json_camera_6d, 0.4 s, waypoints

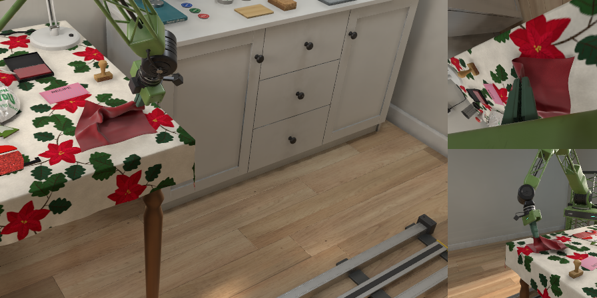R -237 -124 1598, -33 45 83, 43 85 -29, 2. Camera 1645, 8 -82 -57
{"arm": {"position": [-0.237, -0.124, 1.598], "rotation": [0.840, -0.259, 0.476, 0.429, 0.855, -0.292], "gripper": 0.002}}

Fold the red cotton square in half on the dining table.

{"arm": {"position": [-0.234, -0.120, 1.595], "rotation": [0.838, -0.263, 0.478, 0.426, 0.863, -0.272], "gripper": 0.000}}
